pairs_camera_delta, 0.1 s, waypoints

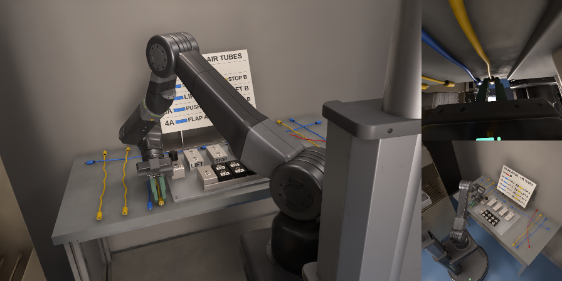R -155 173 935, 25 83 -50, 97 -16 20, 13. Base. Camera 523, -7 -92 -38

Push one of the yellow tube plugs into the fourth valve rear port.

position x=-4 y=-20 z=-11 rotation rx=+0.2 ry=+0.3 rz=+0.3 grip=-13 | base forward=+1 left=+1 turn_left=+0.0
